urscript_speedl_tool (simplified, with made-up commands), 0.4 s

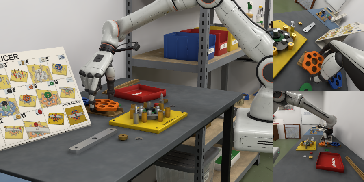R -135 458 1702, 1 100 0, -50 0 -87, 70, tips 22 4 177, 22 126 178, 9 64 89, -14 61 79, -31 60 72. Base. Camera 501, 0 24 97, 100 0 0

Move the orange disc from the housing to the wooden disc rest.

speedl(in_tool([0.001, -0.004, 0.022, 0.00, 0.00, 0.00]), a=5)
rq_move(152)
set_thumb([0.000, 0.000, 0.000])
set_index([0.000, 0.000, 0.000])
set_middle([0.000, 0.000, 0.000])
set_ring([0.000, 0.000, 0.000])
set_little([0.000, 0.000, 0.000])
set_base([0.000, 0.000, 0.000])
